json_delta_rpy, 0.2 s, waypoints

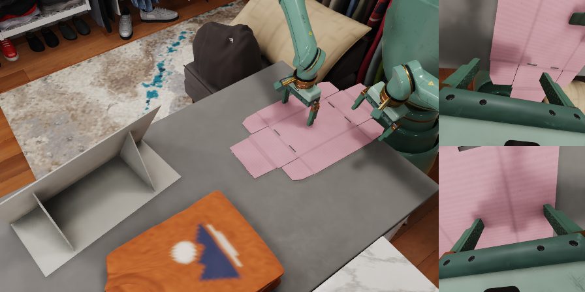R 512 -126 15, 0 0 -100, -1 -100 0, 110. L 408 61 66, 0 -24 -97, -2 -97 24, 110. Base. Camera 1216 447 925, -36 -51 -78, -82 57 0

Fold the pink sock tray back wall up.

{"right": {"position": {"x": -12.5, "y": -0.5, "z": -1.2}, "rotation": {"roll": 0.2, "pitch": 0.3, "yaw": 0.6}}, "left": {"position": {"x": -11.6, "y": 7.2, "z": 6.7}, "rotation": {"roll": -5.4, "pitch": 0.1, "yaw": 0.3}}, "base": {"forward": -0.2, "left": 0.0, "turn_left": 0.0}}
